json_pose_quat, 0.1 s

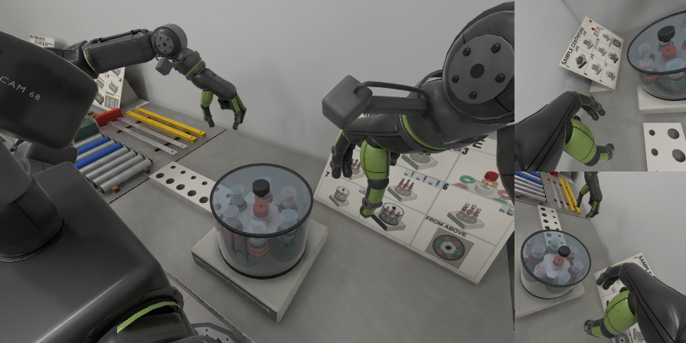R 346 -230 312, 0 1 -100, 65 76 1, 63, tips 15 8 125, 24 85 126, 6 85 125, -10 40 66, -21 39 59. L 442 166 244, 0 0 -100, -60 80 0, 50, tips 15 -15 124, 24 -79 125, 7 -79 125, -10 -40 66, -21 -39 59. Base. Camera 67 -307 550, 57 54 -62, 67 -74 -3
{"right": {"position": [0.346, -0.230, 0.312], "rotation": [0.001, -0.344, -0.939, -0.005], "gripper": 0.063, "thumb": [0.015, 0.008, 0.125], "index": [0.024, 0.085, 0.126], "middle": [0.006, 0.085, 0.125], "ring": [-0.010, 0.040, 0.066], "little": [-0.021, 0.039, 0.059]}, "left": {"position": [0.442, 0.166, 0.244], "rotation": [0.001, -0.317, 0.948, 0.001], "gripper": 0.050, "thumb": [0.015, -0.015, 0.124], "index": [0.024, -0.079, 0.125], "middle": [0.007, -0.079, 0.125], "ring": [-0.010, -0.040, 0.066], "little": [-0.021, -0.039, 0.059]}, "base": [0.000, 0.000, 0.000]}

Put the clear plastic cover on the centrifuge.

{"right": {"position": [0.349, -0.266, 0.314], "rotation": [-0.001, -0.350, -0.937, 0.001], "thumb": [0.015, 0.007, 0.124], "index": [0.023, 0.086, 0.125], "middle": [0.006, 0.086, 0.125]}, "left": {"position": [0.442, 0.165, 0.244], "thumb": [0.015, -0.014, 0.124], "little": [-0.021, -0.039, 0.060]}}
